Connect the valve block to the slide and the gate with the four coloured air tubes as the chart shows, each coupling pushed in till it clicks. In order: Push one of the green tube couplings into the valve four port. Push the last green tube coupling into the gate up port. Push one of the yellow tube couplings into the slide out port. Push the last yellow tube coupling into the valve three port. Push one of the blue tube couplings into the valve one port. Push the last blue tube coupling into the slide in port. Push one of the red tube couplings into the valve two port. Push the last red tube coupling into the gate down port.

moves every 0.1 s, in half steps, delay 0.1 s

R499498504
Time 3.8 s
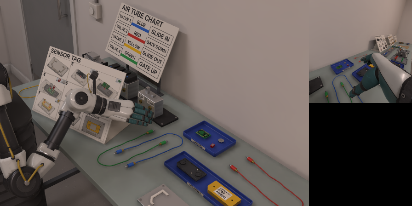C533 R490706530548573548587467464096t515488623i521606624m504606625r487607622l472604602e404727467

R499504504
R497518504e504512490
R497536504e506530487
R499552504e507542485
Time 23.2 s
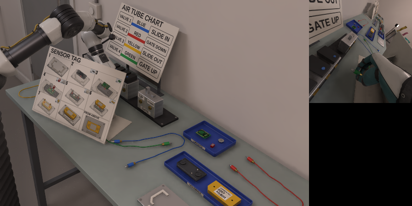C533 R456729624502600501565500424007t515535624i524558625m506557625r490542556l478542551e424638577

R499552496500506502500
R498548498
R496540497
R496524497
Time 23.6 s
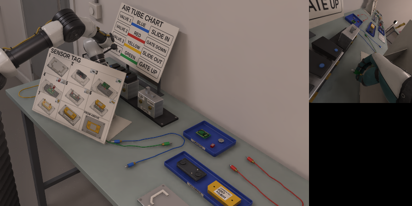C533 R456742624501600501562500422007t514535624i524558625m506557625r490543556l478542551e424644582

hold
R498496498
hold
hold
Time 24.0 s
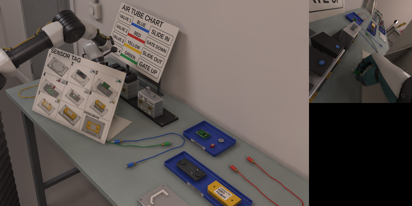C533 R456743624501600501562500422007t514535624i524558625m506557625r490543556l478542551e424645583

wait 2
R516496513500504498500
R536494528500508498500
R539494531500508500500
R530496523500504500500
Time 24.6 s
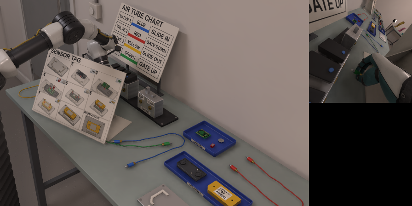C533 R461743628502600501560500420007t514535624i524558625m506557625r490543556l478542551e422647586

R520496514
R512494510
R509494508
R507496507
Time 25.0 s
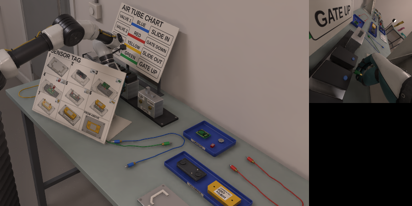C533 R465743631501600500559500419007t514535624i524558625m506557625r490543556l478542551e421651589

hold
hold
hold
R504496503500504500500t505521493i497489496m500489495
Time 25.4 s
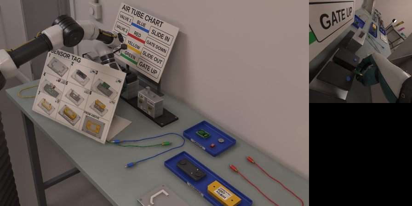C533 R466743632501600500559499419006t513535624i524557625m506557625r490543556l478542551e421653590

R507496507500506500500t505522491i497489495
R510496510502506498500i498488495m499488494
R510496510502506498500t506523491
R512494512502508498500
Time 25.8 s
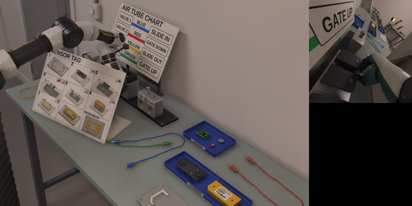C533 R467743633501600500556499417006t512536624i523556624m506557625r490543556l478542551e420655592

R514496515500506498500
R512496514502504498500
hold
R507496507
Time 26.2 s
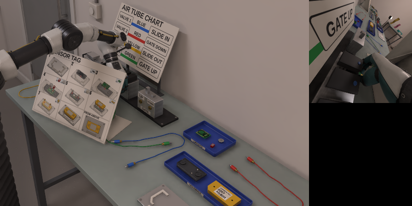C533 R468742634501600500552499415006t511536624i524556624m505557625r490543556l478542551e419658594

Rt509523492m500487494
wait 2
R504498503502496498500t510523491
R500498500502494498500
R496498497500492498500
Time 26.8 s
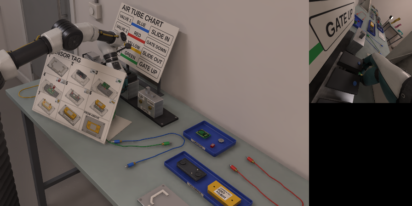C533 R468742634501600500553500415006t512535624i524556624m504556625r490543556l478542551e420658594

R495498495500492498500
R495498495
hold
hold
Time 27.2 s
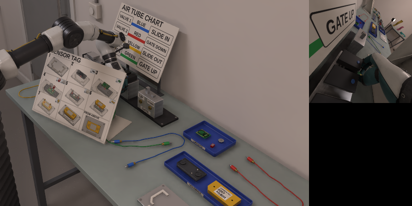C533 R468742634502600500557499418006t514535625i524556624m505555625r490543556l478542551e420655592

R497496495t506518494i497491497m501492496
Rt502506498i499497499m500497499
R499494496t500499500i500501500m500501500
R496488497t500497500i501503500m499503500
R495464495t500496500i501505500m499505500
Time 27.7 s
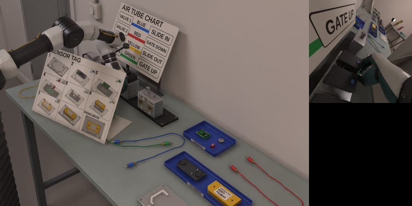C533 R468742634502600500557499418008t514533625i524556625m505556625r490543556l478542551e420655592

R491438492t501491499i500510500m500511500r500499502l500498504
R485422483503500494500t501493500i500508501r500498506l500499503
R480422476506502489500t501496500m501506501r500499504l501498506
R483426479514502480500m501502500r500499503l501500503
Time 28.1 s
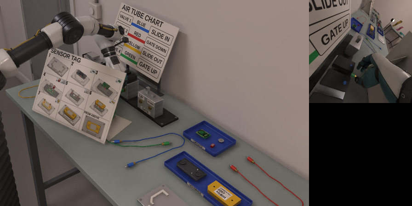C533 R466732632503600501557499418024t515526624i524565625m505566625r490541558l478541553e421647588

R491432484519502473500t500501500r500500502l500500503
R493438491523500471500i499501500m501500500l500500502
R492444497523500473500r500500502
R492448501522498475500r500500502
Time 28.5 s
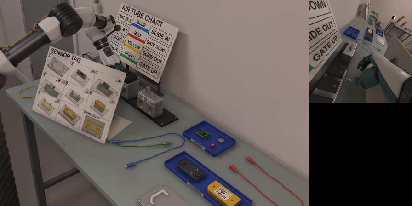C533 R465719630519597514556501417026t515526625i524567626m506567625r490541562l478540557e423635576

R491456503522498479500r500500502l500500501
R494474501r500500502
R496488499505500497500
Rl501499501
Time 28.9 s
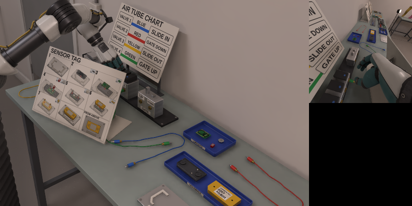C533 R464710631532591528558505418027t515526625i523568626m506568625r490541565l478540558e423631569

Rr500499501
R496496497
B502500495
B509500482
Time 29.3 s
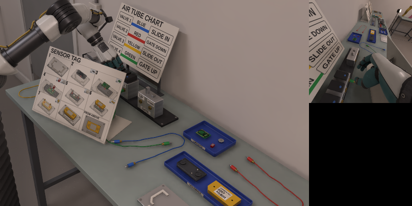C533 R464710631532591528557505418027t515526625i523568626m506568625r490540566l479539560e423630569

B517499465
B524497450
B528496441
B530497438
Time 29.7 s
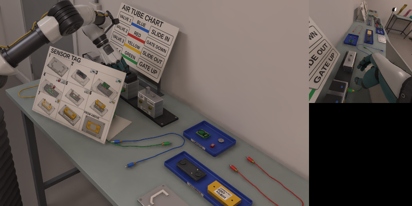C533 R473710622534591525550505413027t515526625i523568626m506567625r490540566l479539560e427630565

B526498445
B521498455
B512498474
hold
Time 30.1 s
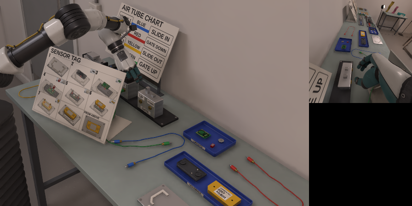C533 R488710607538591519535505406027t515526625i523568626m506567625r490540566l479539560e433630557

hold
hold
hold
hold
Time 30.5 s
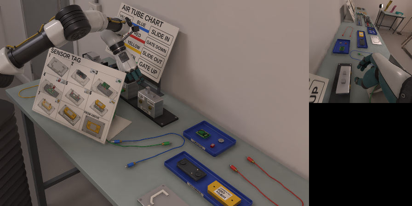C533 R489710604538591519533505406027t515526625i523568626m506567625r490540566l479539560e434630556

hold
hold
hold
hold
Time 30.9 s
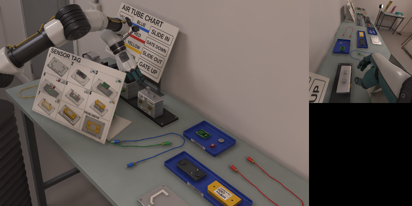C533 R490710605538591518533505406027t515526625i523568626m506567625r490540566l479539560e434630556

hold
R522510477497500506500
R550526454494502513500
R566540432493504517500
